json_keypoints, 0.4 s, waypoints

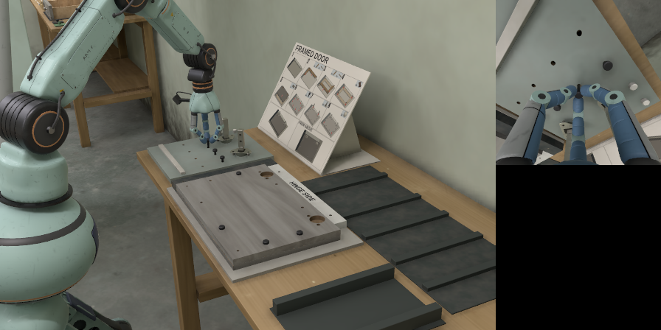R 454 268 31, 0 0 -100, 97 26 0, 9, tips 0 -11 146, 11 6 147, -12 7 146. Base. Camera -71 -1340 699, 34 84 -41, 92 -40 -5
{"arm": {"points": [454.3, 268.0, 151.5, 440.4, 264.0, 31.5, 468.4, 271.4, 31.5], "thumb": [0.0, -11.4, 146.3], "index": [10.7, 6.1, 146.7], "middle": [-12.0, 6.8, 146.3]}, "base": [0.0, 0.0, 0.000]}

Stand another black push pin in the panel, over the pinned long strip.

{"arm": {"points": [455.6, 268.1, 159.5, 444.7, 265.1, 39.6, 464.1, 270.3, 39.4], "thumb": [0.0, -3.5, 142.9], "index": [1.1, 1.0, 141.6], "middle": [-2.0, 1.3, 140.8]}}
